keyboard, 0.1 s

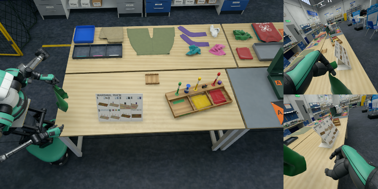R -675 1505 649, -4 67 74, 100 0 5, 21, tips 15 21 124, 15 72 125, 6 44 74, -10 40 66, -21 39 60. L -676 1284 883, 34 91 -25, -91 25 -33, 0, tips 8 -63 116, 22 -26 113, 6 -52 69, -10 -43 56, -22 -42 51. Base. Camera 1725, 0 84 53, 100 0 0

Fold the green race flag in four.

L> d1 r3 e3 l1
